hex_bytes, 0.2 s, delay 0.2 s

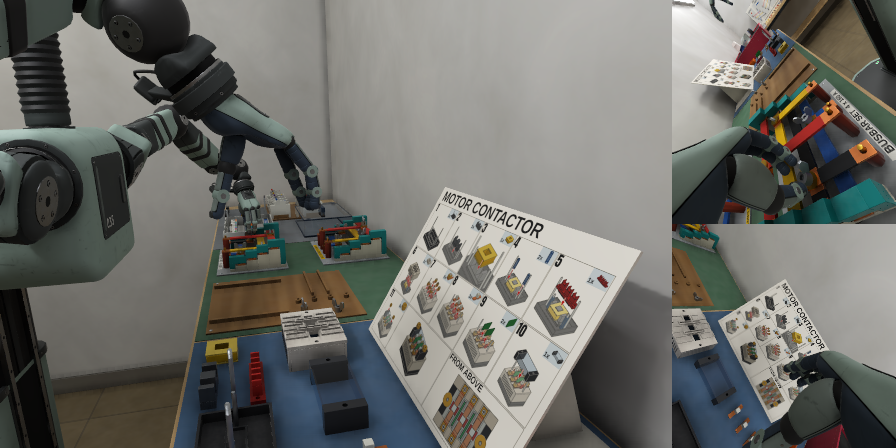R -82 90 481, -1 100 0, 89 1 46, 81, tips 13 -10 103, 18 89 104, 3 90 105, -11 90 102. L -272 323 1326, 5 100 -1, -46 4 89, 18, tips 12 -24 104, 20 -55 105, 5 -54 105, -8 -34 55. Base. Camera 394, -1 23 97, 100 4 0

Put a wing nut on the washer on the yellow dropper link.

7F87FC80280080080000080080080080080080080080080080080080081C5CD7A78017EB612C86800800800800800800800800800800800800800800800
